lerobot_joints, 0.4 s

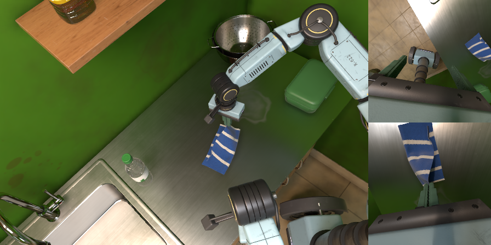R joints -45 126 29 98 115 -67 -35, 437 -391 1009, -2 2 -100, 86 -50 -3, 2. L joints 105 9 -76 81 -77 108 -103, 421 -8 1187, 0 0 -100, 0 -100 0, 110. Torso joints 303. Camera 461 116 1910, 13 -50 -86, -99 1 -16
{"right_j1.pos": -44.9, "right_j2.pos": 126.0, "right_j3.pos": 28.7, "right_j4.pos": 98.3, "right_j5.pos": 115.3, "right_j6.pos": -67.0, "right_j7.pos": -35.0, "right_grip.pos": 1, "left_j1.pos": 105.4, "left_j2.pos": 8.6, "left_j3.pos": -75.6, "left_j4.pos": 81.3, "left_j5.pos": -76.7, "left_j6.pos": 108.3, "left_j7.pos": -103.2, "left_grip.pos": 100, "t1.pos": 303.4}

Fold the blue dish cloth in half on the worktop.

{"right_j1.pos": -52.7, "right_j2.pos": 128.0, "right_j3.pos": 31.4, "right_j4.pos": 87.5, "right_j5.pos": 120.4, "right_j6.pos": -69.0, "right_j7.pos": -44.1, "right_grip.pos": 0, "left_j1.pos": 105.4, "left_j2.pos": 8.6, "left_j3.pos": -75.6, "left_j4.pos": 81.3, "left_j5.pos": -76.7, "left_j6.pos": 108.3, "left_j7.pos": -103.2, "left_grip.pos": 100, "t1.pos": 303.4}
